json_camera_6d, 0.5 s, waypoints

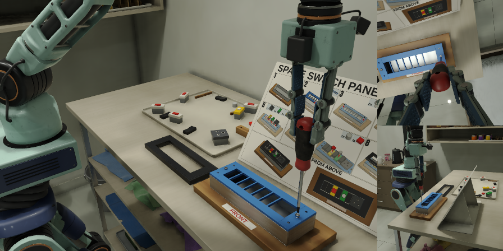R 208 3 611, 6 90 44, 58 33 -74, 31. Base. Camera 545, -6 -90 -44
{"arm": {"position": [0.208, 0.003, 0.611], "rotation": [0.812, -0.298, 0.502, 0.581, 0.329, -0.744], "gripper": 0.031}, "base": [0.000, 0.000, 0.000]}

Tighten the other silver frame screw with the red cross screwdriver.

{"arm": {"position": [0.204, 0.003, 0.609], "rotation": [-0.216, -0.417, 0.883, 0.975, -0.149, 0.168], "gripper": 0.022}, "base": [0.000, 0.000, 0.000]}
